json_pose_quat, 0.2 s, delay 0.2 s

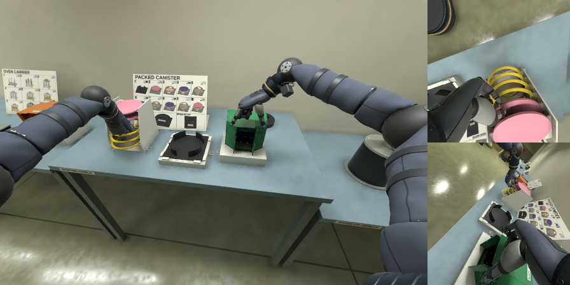R 604 -304 197, 0 0 -100, 45 89 0, 72, tips 15 -12 123, 15 106 124, 6 43 75, -10 40 66, -21 39 60. L 824 170 167, 93 -9 -34, 34 -3 94, 3, tips 15 -34 124, 16 -60 125, 6 -44 74, -10 -40 65, -21 -40 59. Base. Head -17 38. Camera 133 -26 528, 75 -23 -62, -29 -96 0
{"right": {"position": [0.604, -0.304, 0.197], "rotation": [0.002, 0.230, 0.973, -0.001], "gripper": 0.072, "thumb": [0.015, -0.012, 0.123], "index": [0.015, 0.106, 0.124], "middle": [0.006, 0.043, 0.075], "ring": [-0.010, 0.040, 0.066], "little": [-0.021, 0.039, 0.060]}, "left": {"position": [0.824, 0.170, 0.167], "rotation": [0.425, 0.606, 0.552, 0.384], "gripper": 0.003, "thumb": [0.015, -0.034, 0.124], "index": [0.016, -0.060, 0.125], "middle": [0.006, -0.044, 0.074], "ring": [-0.010, -0.040, 0.065], "little": [-0.021, -0.040, 0.059]}, "base": [0.000, 0.000, 0.000], "head": [-0.298, 0.664]}

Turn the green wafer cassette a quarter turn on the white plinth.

{"right": {"position": [0.603, -0.303, 0.171], "gripper": 0.071, "ring": [-0.010, 0.040, 0.067]}, "left": {"position": [0.831, 0.170, 0.167], "rotation": [0.425, 0.605, 0.552, 0.385], "gripper": 0.000, "thumb": [0.015, -0.039, 0.125], "index": [0.017, -0.055, 0.125]}}
